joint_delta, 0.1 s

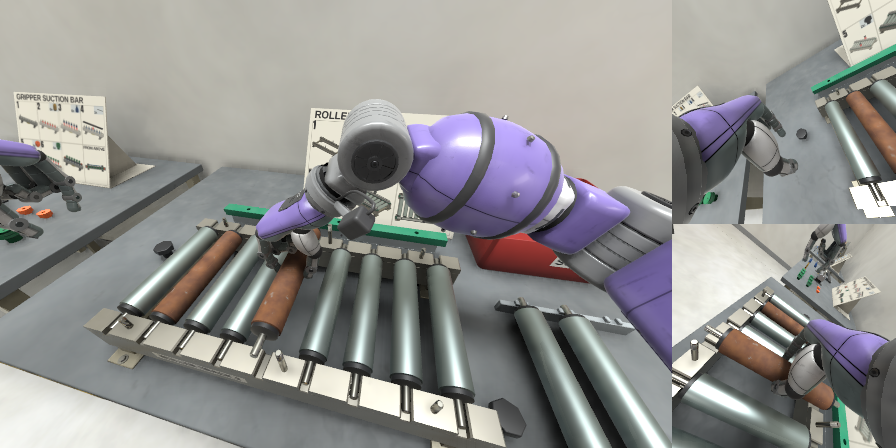R joints 115 27 -70 114 83 -71 9, 431 69 930, 0 0 -100, 22 97 0, 20, tips 15 22 124, 16 70 125, 7 45 63, -10 42 56. L joints 134 91 -74 114 86 -80 23, 458 405 1012, 0 0 -100, -100 0 0, 26, tips 15 -18 124, 15 -76 125, 7 -43 74, -10 -40 66. Torso joints 311. Base. Head 0 39. Camera 203 0 1203, 78 0 -63, 0 -100 0

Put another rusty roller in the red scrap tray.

R528506525503530476508485t502528491i503473490m500500500r500500500 L500500500501500500501501t500500500m500500500r500500499 B500500500
